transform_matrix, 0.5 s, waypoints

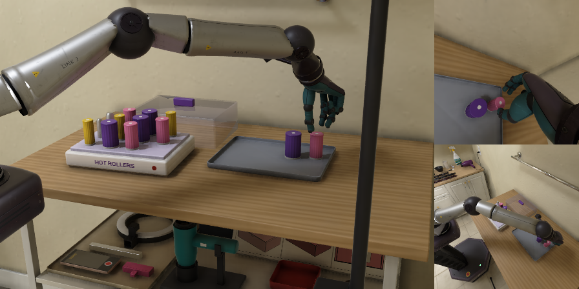R 604 -545 89, 0 0 -100, 88 -47 0, 41, tips 15 19 125, 24 75 126, 6 75 125, -10 40 66, -21 39 60. Base. Camera -653 -699 488, 90 29 -34, 30 -95 -2
matrix: 0.466 0.885 -0.003 0.604 0.885 -0.466 -0.003 -0.545 -0.004 -0.001 -1.000 0.089; gripper: 0.041; thumb: 0.015 0.019 0.125; index: 0.024 0.075 0.126; middle: 0.006 0.075 0.125; ring: -0.010 0.040 0.066; little: -0.021 0.039 0.060
base: 0.000 0.000 0.000

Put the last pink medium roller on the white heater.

matrix: 0.466 0.885 -0.003 0.598 0.885 -0.466 -0.003 -0.546 -0.004 -0.001 -1.000 0.058; thumb: 0.015 0.018 0.125; index: 0.023 0.074 0.126; ring: -0.010 0.040 0.065; little: -0.021 0.040 0.059
